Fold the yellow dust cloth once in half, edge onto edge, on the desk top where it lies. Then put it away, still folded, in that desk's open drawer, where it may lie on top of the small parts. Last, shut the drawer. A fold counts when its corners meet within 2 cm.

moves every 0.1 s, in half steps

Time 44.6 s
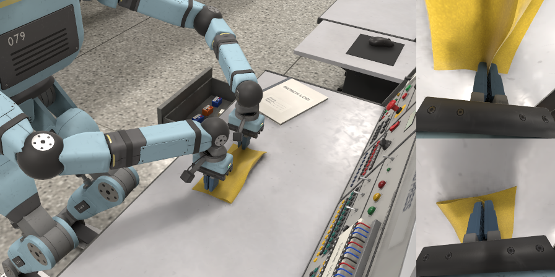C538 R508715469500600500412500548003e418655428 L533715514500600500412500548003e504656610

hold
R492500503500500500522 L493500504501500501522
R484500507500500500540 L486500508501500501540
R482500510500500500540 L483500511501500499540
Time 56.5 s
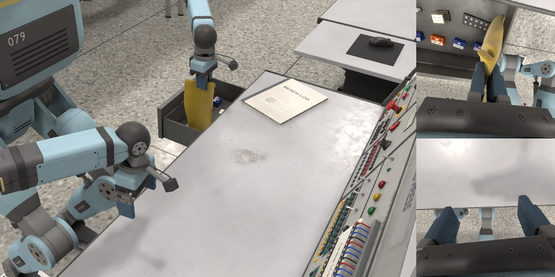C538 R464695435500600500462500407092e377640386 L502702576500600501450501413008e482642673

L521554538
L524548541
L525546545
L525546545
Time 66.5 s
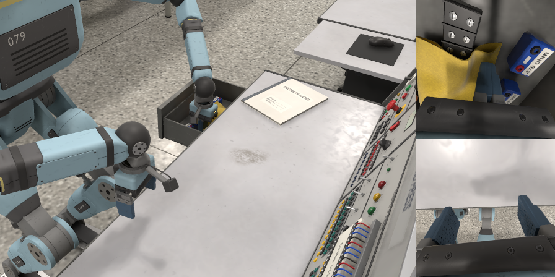C538 R464695435500600500462500407092e377640386 L502756591500600501413499550000e478656671

L499502496
L496502493
L494502491
L494502489
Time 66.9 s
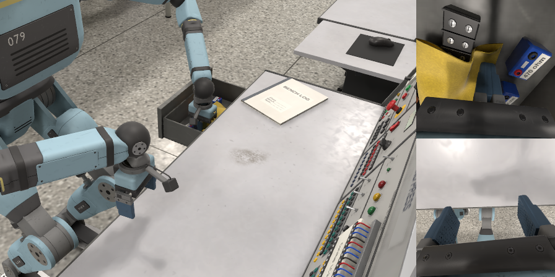C538 R464695435500600500462500407092e377640386 L501757589500600501413499549000e478657670

L493502487
L494502489
L497502494
L499502499
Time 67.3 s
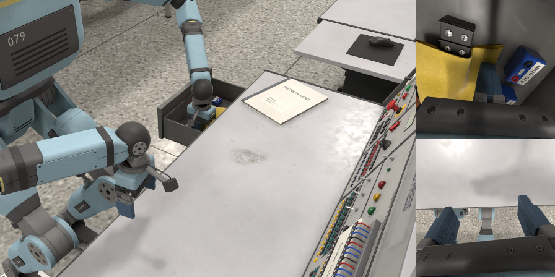C538 R464695435500600500462500407092e377640386 L500757587500600501413499550000e479658669

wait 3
L500504500
hold
L499504499
L494504494499500499500
L493504490
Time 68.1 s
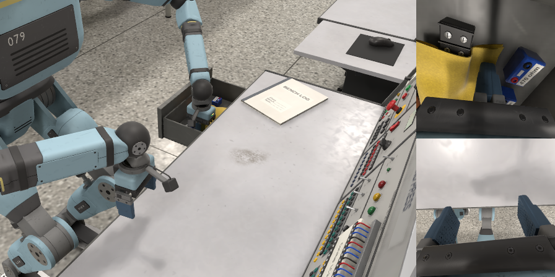C538 R464695435500600500462500407092e377640386 L500757587500600500413500550000e478658669

L492504489
L492504489499502501500
L492504491
L493504493500500500500
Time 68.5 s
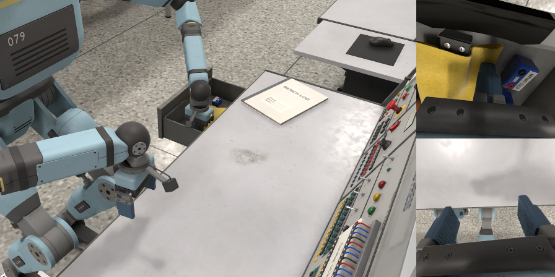C538 R464695435500600500462500407092e377640386 L498757584500600500413500550000e479659668

hold
hold
hold
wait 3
L499488499
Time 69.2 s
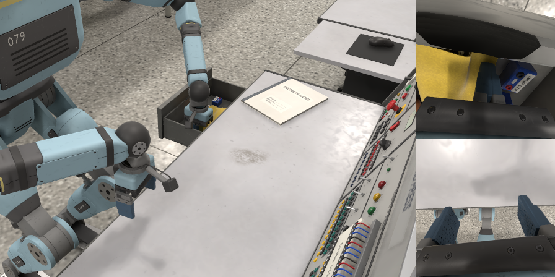C538 R464695435500600500462500407092e377640386 L498757584500600500413500550000e479659668

L499472499
L500452500
L501436501
L503422503
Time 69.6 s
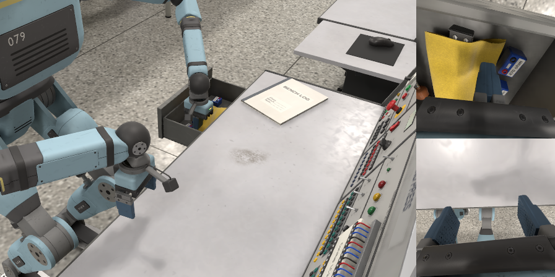C538 R464695435500600500462500407092e377640386 L498747584500600500413500550000e478655671

L504416510501500501511
L515430538
L529454567499500501521
L538476586
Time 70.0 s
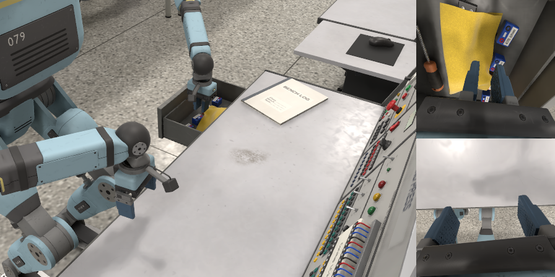C538 R464695435500600500462500407092e377640386 L501732592500600500413500550025e475644679

L541488595500500500513
L541492598
L541494598500500500514
L542494599
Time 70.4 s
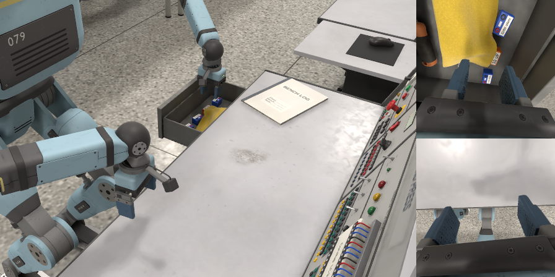C538 R464695435500600500462500407092e377640386 L510730613500600500413500550052e467632688

L542494599500500500512
L539494596
L538496589503500500506
L531496571
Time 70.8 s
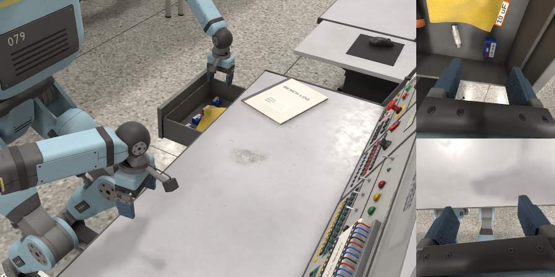C538 R464695435500600500462500407092e377640386 L519729634500600500413500550070e462624692

L521496550500500500500
L511498526
hold
hold
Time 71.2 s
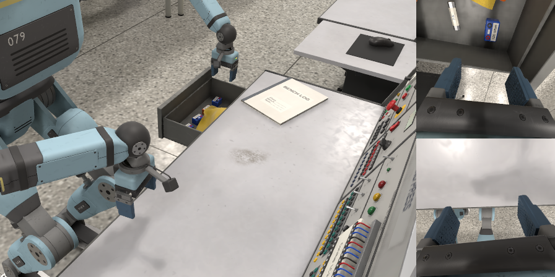C538 R464695435500600500462500407092e377640386 L522728641500600500413500550070e460622693

hold
L486506472500500500475
L473512445500500500460
L466516429500500500460
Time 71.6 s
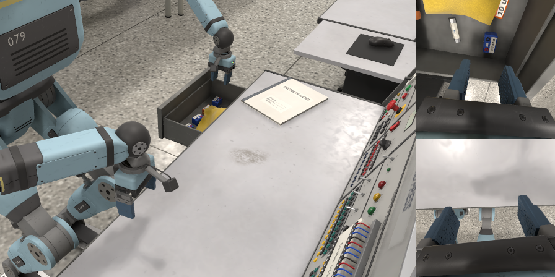C538 R464695435500600500462500407092e377640386 L518730633500600500413500550036e461624692

L465520428500500500460
L472528440500500500472
L480538455
L489546472
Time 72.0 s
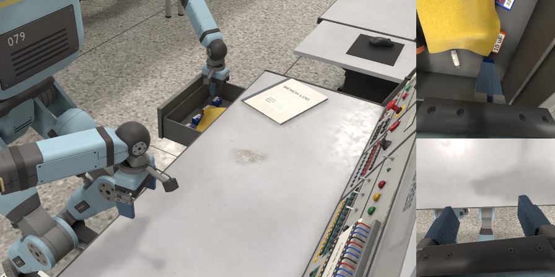C538 R464695435500600500462500407092e377640386 L513737621500600500413500550000e466632689

L494548486e518528482
L496546493e517522483
L500538492
L504528496
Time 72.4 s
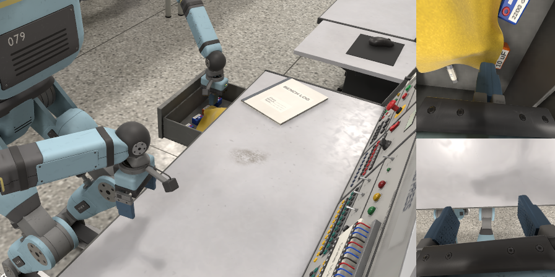C538 R464695435500600500462500407092e377640386 L512746619499600500413500550000e469637685

L506522497
L509516494
L510514493
L511512494
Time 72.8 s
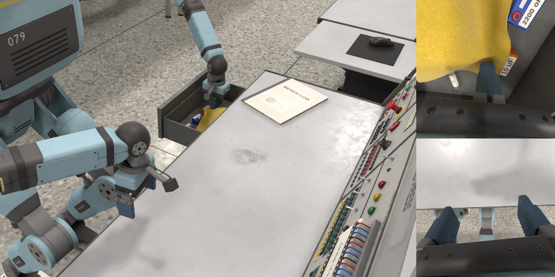C538 R464695435500600500462500407092e377640386 L514750618499600500413500550000e471640683

L511512494
L510512493
L510514493
L507516496
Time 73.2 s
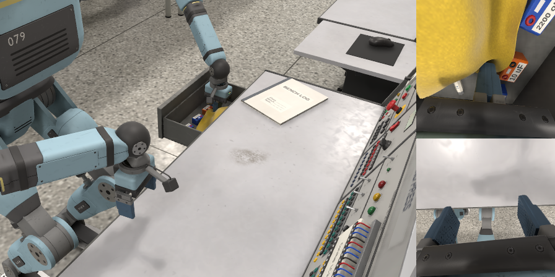C538 R464695435500600500462500407092e377640386 L516753617499600500413500550000e472643681

L504514499
L503508500
hold
hold
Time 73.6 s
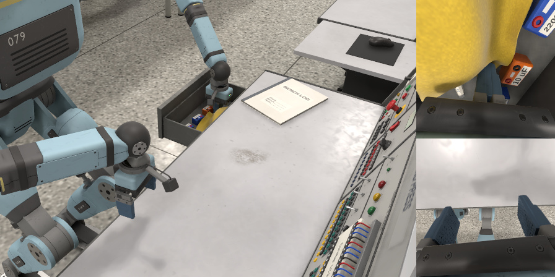C538 R464695435500600500462500407092e377640386 L517754617500600500413500550000e473645680

hold
hold
L500486500
L500470503
L503464508
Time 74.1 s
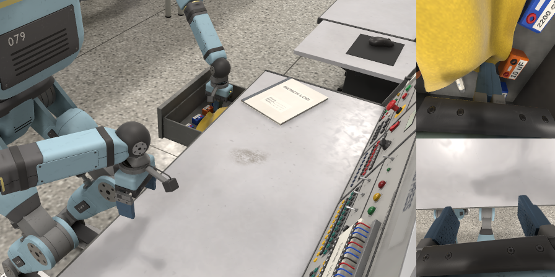C538 R464695435500600500462500407092e377640386 L517751617500600500413500550000e472643682

L504462513
L506458520
L507454530
L504456533
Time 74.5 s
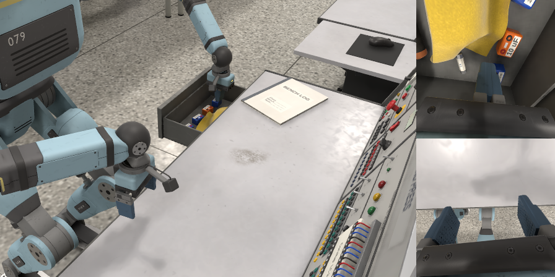C538 R464695435500600500462500407092e377640386 L518741622500600500413500550000e469636686

L504464530
L503480517
hold
L501500501
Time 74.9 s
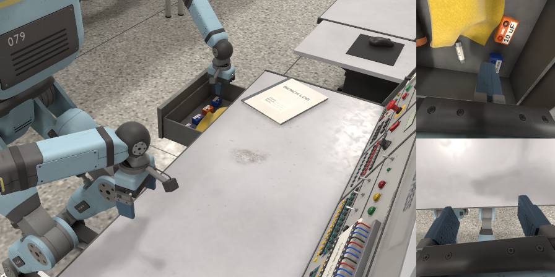C538 R464695435500600500462500407092e377640386 L518737625500600500413500550000e467632688

hold
L500500500500502500500
L499502499500516500500
L497502500500532500500
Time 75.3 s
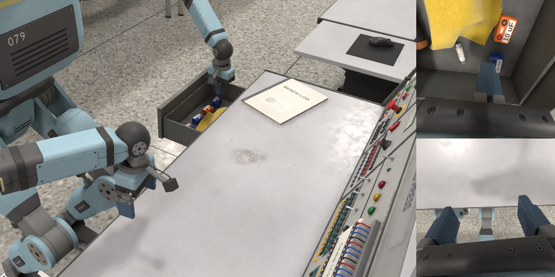C538 R464695435500600500462500407092e377640386 L518737625500600500418500557000e467632688

L497504500500546503500
L497504500500556503500
L496504499500560503500
L494504500500560503500
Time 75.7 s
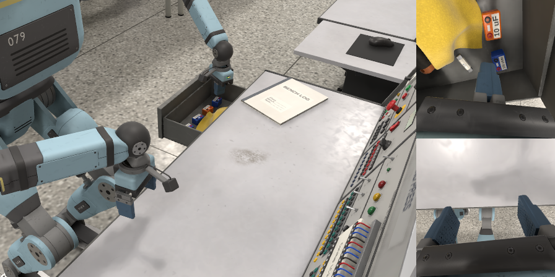C538 R464695435500600500462500407092e377640386 L518738625498600500449498586000e467633688

L494504500497562503500
L496504499497562503500
L497504500500562503500
L497506500500562503500
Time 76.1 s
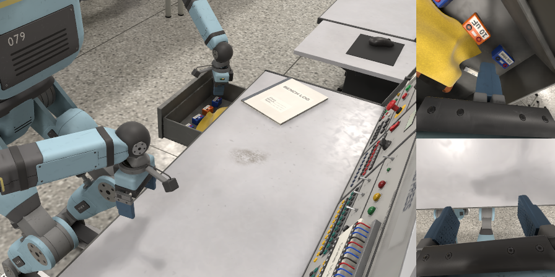C538 R464695435500600500462500407092e377640386 L517739625496600501494499600000e467633687

L497506500499560501500
L497504500499560501500
L497504500500560503500
L497506500500554503500
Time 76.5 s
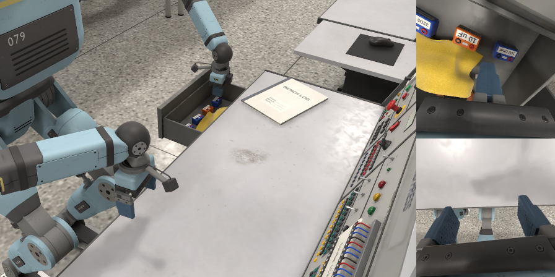C538 R464695435500600500462500407092e377640386 L516740625495600502534499594000e468634687

L497518500499534501500
L497532500499516501500e511512489
L497540500
L500538500500502500500
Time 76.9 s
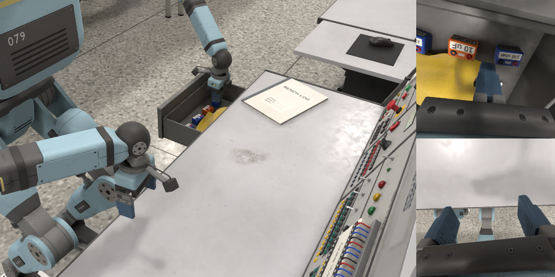C538 R464695435500600500462500407092e377639386 L515747625494600503550501587000e470637685

L500524500
hold
hold
L499514499
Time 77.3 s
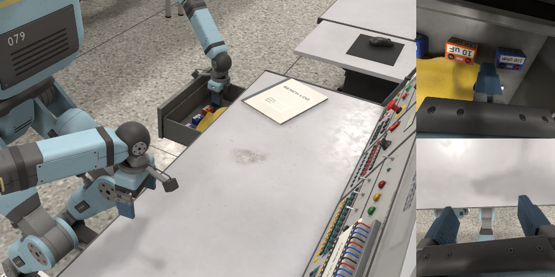C538 R464695435500600500462500407092e377640386 L515749625494600503550500587000e470639684

L500528497
L500534497
L501530499
L501516499
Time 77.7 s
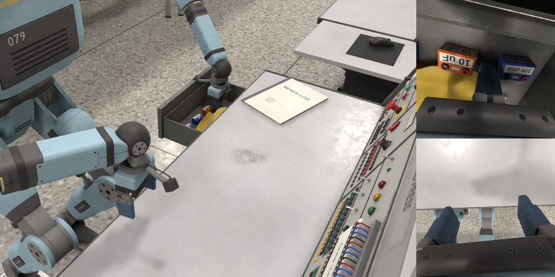C538 R464695435500600500462500407092e377640386 L516756625494600503550501587000e472643682

hold
L500500500
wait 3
L499502501
hold
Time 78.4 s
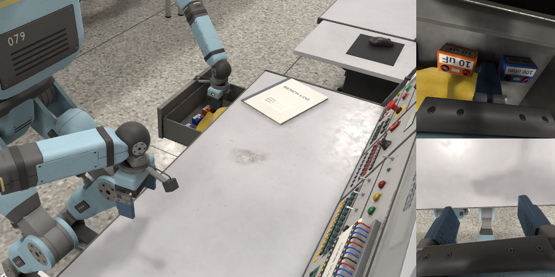C538 R464695435500600500462500407092e377640386 L515756625494600503550500587000e472643682

L500504500
L503504497
L506500497
L507500496
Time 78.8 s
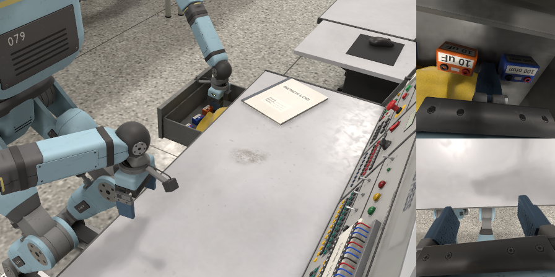C538 R464695435500600500462500407092e377640386 L516757624494600503550500587000e472644681

L509502494
L509502492
L507502493
hold
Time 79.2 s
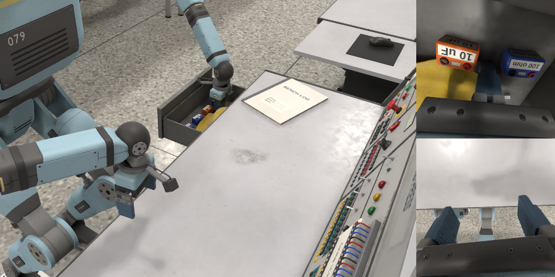C538 R464695435500600500462500407092e377639386 L518757623494600503550500587000e473645680

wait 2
L501502499
L504502499501498499500
L506502497
L506502497500500500500
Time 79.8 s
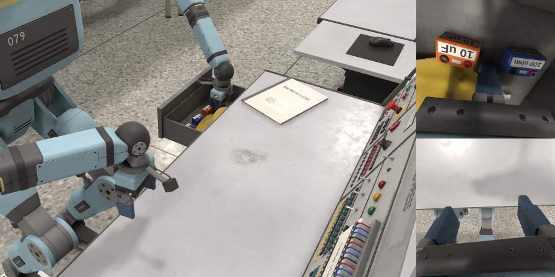C538 R464695435500600500462500407092e377640386 L519757623495600503549500587000e473645680

L504498499
L503494500
L501484501
L500476503
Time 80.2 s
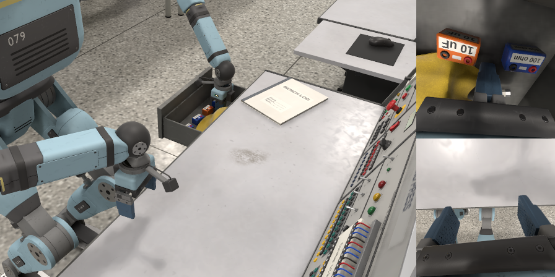C538 R464695435500600500462500407092e377640386 L519755623495600503549500587000e473644680

L501472501
L503472503
L507480513
L511486517
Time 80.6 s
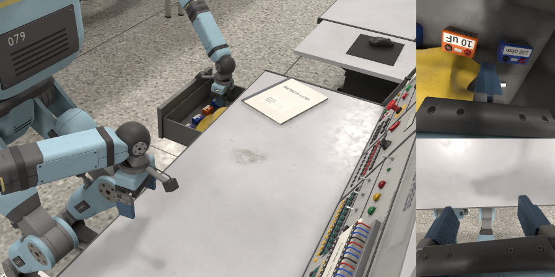C538 R464695435500600500462500407092e377640386 L519750624494600504550500587000e472641682

L511488511
hold
hold
L497492503
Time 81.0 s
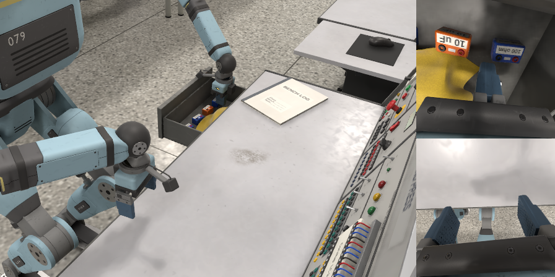C538 R464695435500600500462500407092e377639386 L520750626494600504551499586000e472641683

L484488504496494496500
L477478506
L479468504496498499500
L482452498
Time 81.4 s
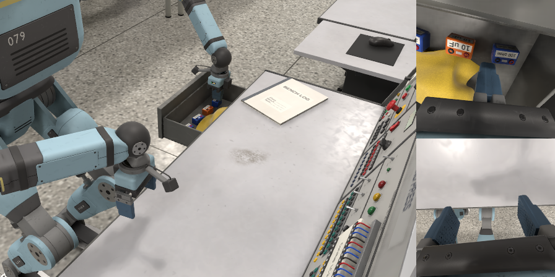C538 R464695435500600500462500407092e377639386 L515743626496600502549500587000e469636686

L484444493500494500500
L486452489500472500500
L486470486500448500500
L485482482500434500500
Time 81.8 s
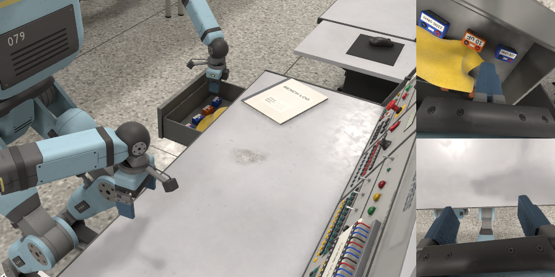C538 R464695435500600500462500407092e377640386 L512734624496600501524500597000e466630689

L483484480500428497500
L482482479500424497500
L480484477500424497500
L482486476501426499500
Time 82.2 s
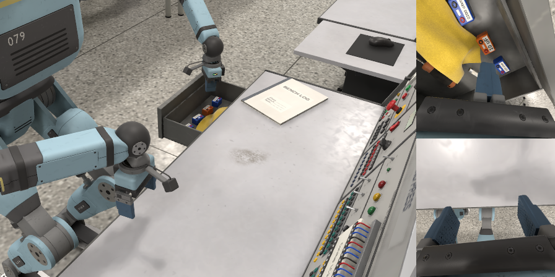C538 R464695435500600500462500407092e377640386 L508731619499600499467500594000e465629690

L482484476500426500500
L482484473499424499500
L482486476500424497510
L480488474500426497506
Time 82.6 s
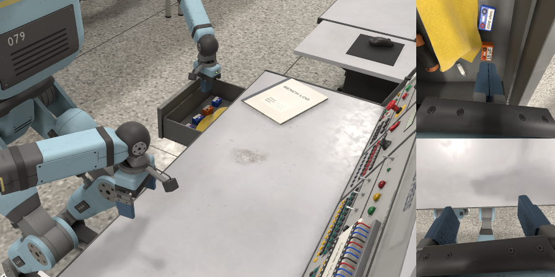C538 R464695435500600500462500407092e377640386 L504727613501600499421501561009e465629690

L479488473500426500509
L479490470500424500500
L478492469500424500513
L476492467499424501500
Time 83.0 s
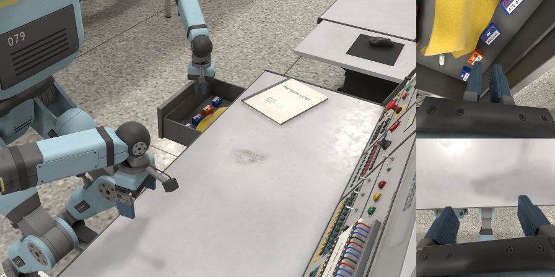C538 R464695435500600500462500407092e377640386 L499725607501600499400501508015e466631689

L478492469499426501506
L476494467499426501500e513508490
L476496467499426501506
L479494467499426501500
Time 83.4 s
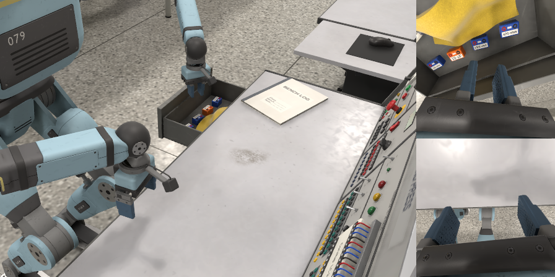C538 R464695435500600500462500407092e377639386 L495724600501600499408501460027e468633687

L478496469499430501503
L482496476500446500500
L487498484500462500500
L494498491500480500500
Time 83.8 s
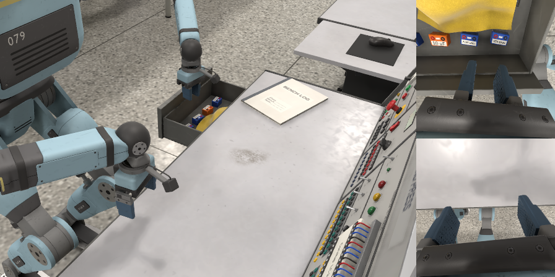C538 R464695435500600500462500407092e377639386 L491723595501600499433500426030e470636685

hold
hold
hold
L501508490499486501496
L500516477499470501488
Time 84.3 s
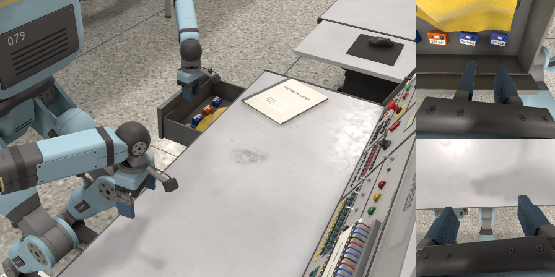C538 R464695435500600500462500407092e377639386 L491723594501600499436500423030e470638684

L502524467501460501500
L502528462501454501492
L500528460500450500500
L500528460500448500497
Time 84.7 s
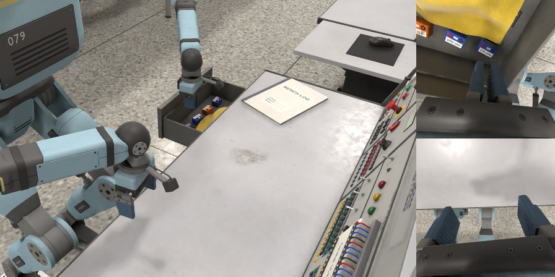C538 R464695435500600500462500407092e377639386 L491729586501600499468500405010e474647678

L500528460501450501500
L502526462501454501495
L500520469500464500500
L499514479500474500500e510516482
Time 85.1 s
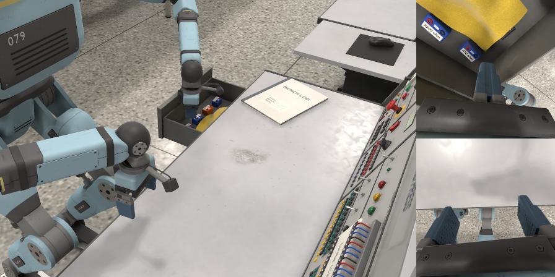C538 R464695435500600500462500407092e377639386 L491735578500600500502500400000e477656672

L499506490500486500500
hold
hold
L496476516500510500500
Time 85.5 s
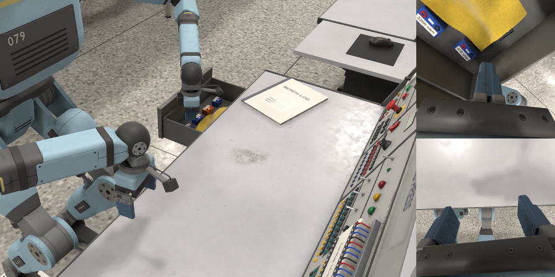C538 R464695435500600500462500407092e377639386 L491736577500600500508500400000e478656670

L493450530500520500500
L488434540500528500500
L484430549499530499510
L481442566496528490507
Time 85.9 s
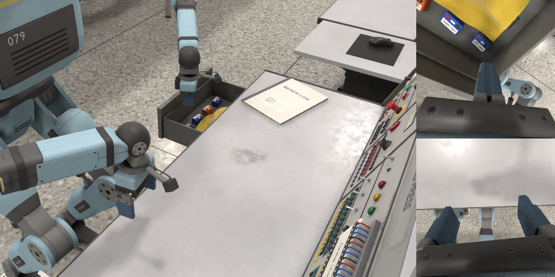C538 R464695435500600500462500407092e377639386 L488722585501600500489500401000e474644679

L480462582493526479511
L477482593490522470500
L477496599487520467514
L475502600487518467500
